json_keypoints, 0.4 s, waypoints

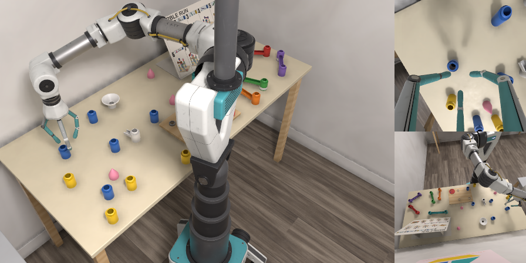R 579 60 860, 0 0 -100, -92 -38 0, 56, tips 0 -34 199, 29 17 199, -30 17 199. Base. Camera -286 679 1873, 32 -63 -71, -89 -45 0
{"arm": {"points": [579.1, 60.5, 979.8, 613.5, 74.9, 859.6, 543.8, 46.0, 859.9], "thumb": [0.0, -34.2, 199.4], "index": [29.4, 17.0, 199.3], "middle": [-29.5, 17.5, 199.1]}, "base": [0.0, 0.0, 0.000]}

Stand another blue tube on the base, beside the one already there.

{"arm": {"points": [617.0, 62.6, 966.8, 652.2, 77.2, 847.0, 582.4, 49.0, 846.7], "thumb": [0.0, -33.7, 199.6], "index": [29.1, 16.8, 199.4], "middle": [-29.9, 17.6, 199.2]}}
